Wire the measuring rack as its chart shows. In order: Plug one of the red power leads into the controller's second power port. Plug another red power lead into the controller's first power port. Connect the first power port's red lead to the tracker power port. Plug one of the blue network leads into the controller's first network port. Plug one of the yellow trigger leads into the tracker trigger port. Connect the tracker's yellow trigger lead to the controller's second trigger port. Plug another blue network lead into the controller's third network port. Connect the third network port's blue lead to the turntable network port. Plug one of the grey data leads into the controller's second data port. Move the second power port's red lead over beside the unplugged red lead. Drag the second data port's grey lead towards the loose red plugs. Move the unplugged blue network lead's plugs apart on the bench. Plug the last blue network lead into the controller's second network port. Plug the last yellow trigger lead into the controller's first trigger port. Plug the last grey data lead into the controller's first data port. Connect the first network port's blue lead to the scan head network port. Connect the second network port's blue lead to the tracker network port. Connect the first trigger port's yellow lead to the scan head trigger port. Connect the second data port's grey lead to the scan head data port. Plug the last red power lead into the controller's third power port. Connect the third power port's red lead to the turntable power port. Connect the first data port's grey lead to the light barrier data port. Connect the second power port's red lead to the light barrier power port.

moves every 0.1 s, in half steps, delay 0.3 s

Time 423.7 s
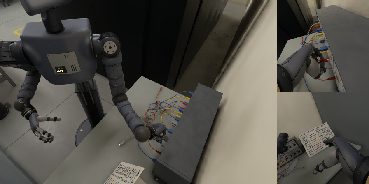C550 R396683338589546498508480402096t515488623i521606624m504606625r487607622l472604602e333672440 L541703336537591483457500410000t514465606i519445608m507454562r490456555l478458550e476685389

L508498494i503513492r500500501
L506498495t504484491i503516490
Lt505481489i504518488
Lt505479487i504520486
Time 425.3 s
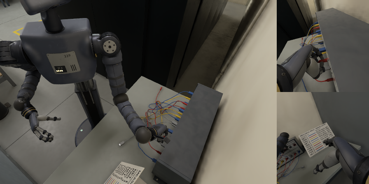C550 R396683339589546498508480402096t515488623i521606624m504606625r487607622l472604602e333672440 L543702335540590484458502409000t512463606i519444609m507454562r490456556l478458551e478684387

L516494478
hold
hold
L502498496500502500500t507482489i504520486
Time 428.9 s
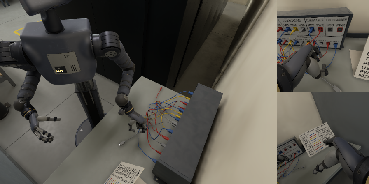C550 R396683338589546498508480402096t515488623i521606624m504606625r487607622l472604602e333672440 L503711346493585448401501515014t517474606i517432608m506457574r490460566l478461559e487679454

L460564503502554499500e561468495
L462558503502546499500e551476485
L474546502502536499500e537486482
L483530500502524499500e524492485
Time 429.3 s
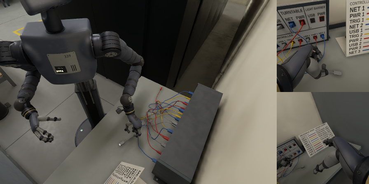C550 R396683338589546498508480402096t515488623i521606624m504606625r487607622l472604602e333672440 L493723347473586457416500554014t517474606i517432608m506457574r490460566l478461559e501669460

L492514499500512500500e513496490
L497504500e506498495
L500502500
hold
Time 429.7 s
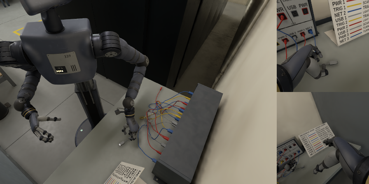C550 R396683338589546498508480402096t515488623i521606624m504606625r487607622l472604602e333672440 L487732348464587466431500572014t517474606i517432608m506457574r490460566l478461559e510666457

hold
hold
hold
L499500498
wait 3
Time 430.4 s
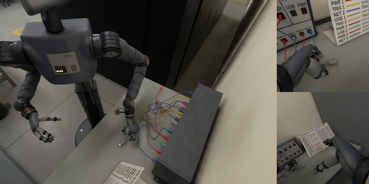C550 R396683338589546498508480402096t515488623i521606624m504606625r487607622l472604602e333672440 L487732348464587466431500572014t517474606i517432608m506457574r490460566l478461559e510666456

L492508493500510500500
L485520484500518500500
L479528476500522500500
L478530474500524500500
L482528479500520500500
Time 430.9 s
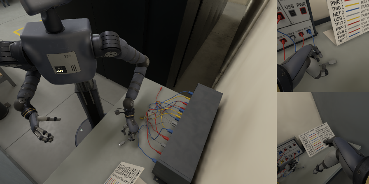C550 R396683338589546498508480402096t515488623i521606624m504606625r487607622l472604602e333672440 L486733348463587467433500574014t517474606i517432608m506457574r490460566l478461559e511666455

L486526485500512500500
L490522493500506500500
L492518496
L496512498
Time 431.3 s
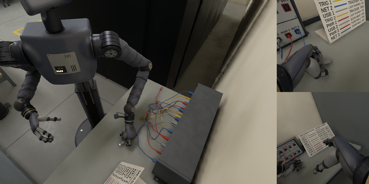C550 R396683338589546498508480402096t515488623i521606624m504606625r487607622l472604602e333672440 L482739343458587473446500584014t517474606i517432608m506457574r490460566l478461559e515668446

hold
hold
Lt500496500i500504500
Lt500495500i500505500
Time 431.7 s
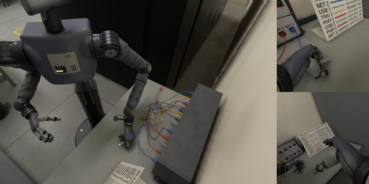C550 R396683338589546498508480402096t515488623i521606624m504606625r487607622l472604602e333672440 L480744341457587474448500586014t517474606i517432608m506457574r490460566l478461559e514670444

Li500505500
Li501505500
Li501505500
Lt501499500i501505500
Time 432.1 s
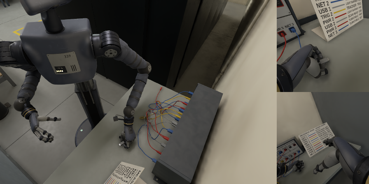C550 R396683338589546498508480402096t515488623i521606624m504606625r487607622l472604602e333672440 L480744341458587474448500586009t517470606i517436608m506457574r490460566l478461559e514670444

Lt501498499i501504498
Lt501488494i502512492m500500497r500500498l501500498
Lt502480488i504519486r500500497
Lt503478487i505521485m500500497l501500497
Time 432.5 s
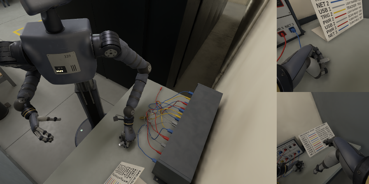C550 R396683338589546498508480402096t515488623i521606624m504606625r487607622l472604602e333672440 L480744341457587474448500585006t517469606i518440609m506457574r490460566l478461559e514670444

Lt503476485i506523484m500500497r500500497
Li505523484m500500497r500500497l501500498
Lt502476485m500500497r500500497l500500498
Lm500500497r500500497l500500498
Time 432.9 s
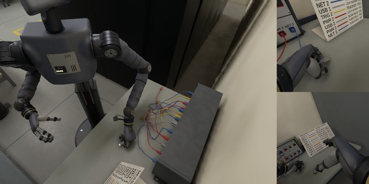C550 R396683338589546498508480402096t515488623i521606624m504606625r487607622l472604602e333672440 L480744341457587474448500585004t519468606i518440608m506457571r490460564l479461557e514670444

hold
L500496500t502476484i505524482m500500497r500499497l500499498
L503472500500496500500
L507446500500488500500
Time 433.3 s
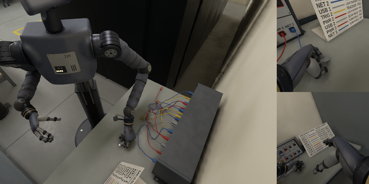C550 R396683338589546498508480402096t515488623i521606624m504606625r487607622l472604602e333672440 L480743341458587474448500585004t519467607i518440609m506457567r490461560l479460554e514670444

L517440502498470501500m500499498r500499498l500499498e481498532
L525444504498454501500
L530446503497448502500
L531448502497446502500m500499499r499498499
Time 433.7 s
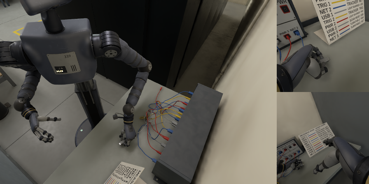C550 R396683338589546498508480402096t515488623i521606624m504606625r487607622l472604602e333672440 L482736341459587471442500582004t519467607i518440609m506456565r490460558l478459552e514668446

L532452499498444501500
L531456494500444500500e418542494
L530460490500444500500e421544474
L532462486499444498500e420546460
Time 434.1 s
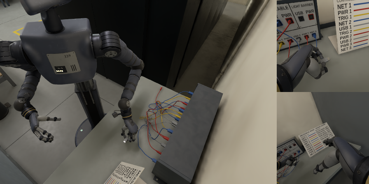C550 R396683338589546498508480402096t515488623i521606624m504606625r487607622l472604602e333672440 L489724341472585456416500554004t519467607i518440609m506455563r490458556l478459551e502673454

L531462484499444498500e422544446
L530464483500444500500e446538431
L528464481500446500500e478530417
L530466480502446499500e485526409
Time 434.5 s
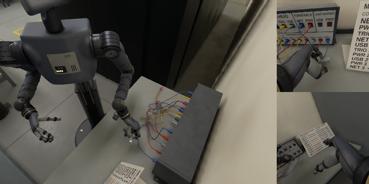C550 R396683338589546498508480402096t515488623i521606624m504606625r487607622l472604602e333672440 L495716340489585448402500520005t519467607i518440609m506455562r490457556l478459551e485682450

L532466479502444499500e470522403
L530466477502444499500e461518397
L535470474503444500500e466510391
L539474468503446500500e477502385
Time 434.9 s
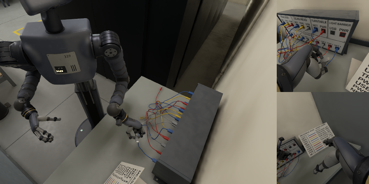C550 R396683338589546498508480402096t515488623i521606624m504606625r487607622l472604602e333672440 L503708336511585448402500480005t519467607i518440609m506455562r490457556l478459551e477689434

L545482464506446498500e489490381
L550488460507450500500e501482384
L550494463506466501500
L543500470503482500500
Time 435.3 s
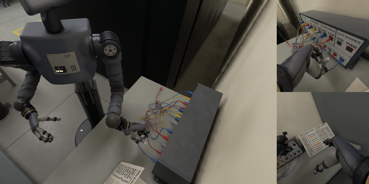C550 R396683338589546498508480402096t515488623i521606624m504606625r487607622l472604602e333672440 L513701330533586460422501438005t519467607i518440609m506455562r490457556l478459551e470691411

L527502482502492499500
L514500492500496500500
hold
hold
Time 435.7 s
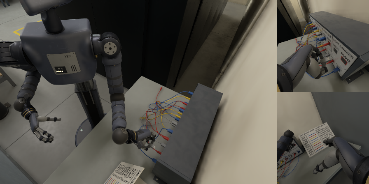C550 R396683338589546498508480402096t515488623i521606624m504606625r487607622l472604602e333672440 L523701323541587472438504422005t519467607i518440609m506455562r490457556l478459551e472687392

hold
hold
hold
hold
hold
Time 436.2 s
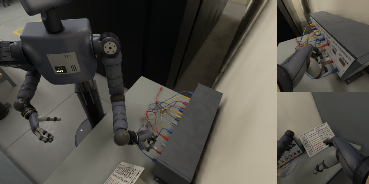C550 R396683338589546498508480402096t515488623i521606624m504606625r487607622l472604602e333672440 L524701323541587472439504421005t519467607i518440609m506455562r490457556l478459551e473686390

L528500507
L550502513502498499500
L538502511t501476484
L515500504500498500500
L509498496
L513498488
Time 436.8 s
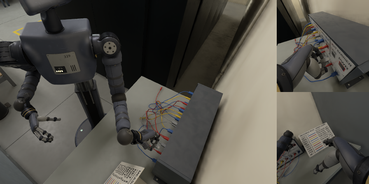C550 R396683338589546498508480402096t515488623i521606624m504606625r487607622l472604602e333672440 L529701324541587473439504421005t519467607i518440609m506455562r490457556l478459551e475686391

L514498489
L512500493
L509500496
L506500495
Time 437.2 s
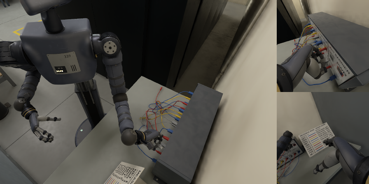C550 R396683338589546498508480402096t515488623i521606624m504606625r487607622l472604602e333672440 L532701324542587473440504420004t517467607i518440609m506455562r490457556l478459551e477686390

L506500495
hold
hold
hold
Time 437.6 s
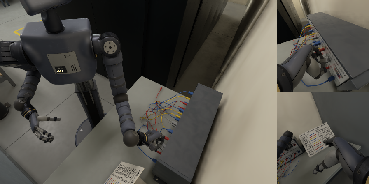C550 R396683338589546498508480402096t515488623i521606624m504606625r487607622l472604602e333672440 L534701323542587473440504420004t516467606i518440609m506455562r490457556l478459551e478685389

L498500501
L494498505500496500500
L492500503500490500500
L493500500500484500500
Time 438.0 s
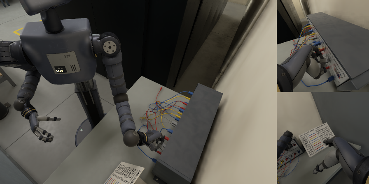C550 R396683339589546498508480402096t515488623i521606624m504606625r487607622l472604602e333672440 L535701323542587473440504420004t515466606i518439609m506455562r490457556l478459551e478685389

L493500500500482500500
L494500499500484500500
L497500500500490500500
hold
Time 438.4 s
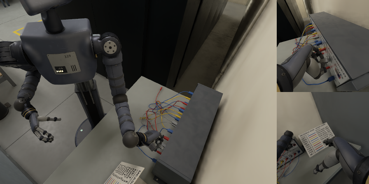C550 R396683338589546498508480402096t515488623i521606624m504606625r487607622l472604602e333672440 L534701323543587476445504417004t516466606i518440609m506455562r490457556l478459551e476685387

Lt505477485
hold
hold
L500500500499492498500
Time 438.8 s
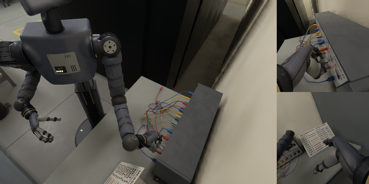C550 R396683338589546498508480402096t515488623i521606624m504606625r487607622l472604602e333672440 L533701323545587479452504412004t516466606i518440609m506455562r490457556l478459551e475684384

L500500500499486498500
L502500499
L504502499
L508500497
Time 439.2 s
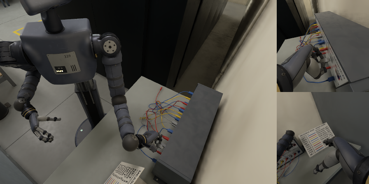C550 R396683338589546498508480402096t515488623i521606624m504606625r487607622l472604602e333672440 L533701324546586480454504411004t516467606i518440609m506455562r490457556l478459551e475683383

L508498497
L508500494
L508500494
L508498494
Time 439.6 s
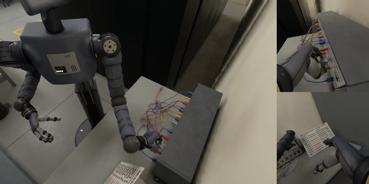C550 R396683338589546498508480402096t515488623i521606624m504606625r487607622l472604602e333672440 L534701323547586482457504410004t516467606i518440609m506455562r490457556l478459551e475683382

hold
hold
L506500495
L505500496e508498501
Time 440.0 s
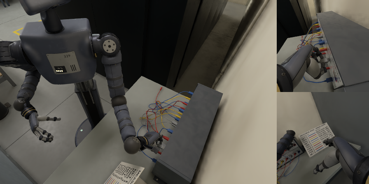C550 R396683339589546498508480402096t515488623i521606624m504606625r487607622l472604602e333672440 L534701323547586482457504410004t516467606i518440609m506455562r490457556l478459551e476682381

L504500495
hold
L505500494500500500500
L507500492
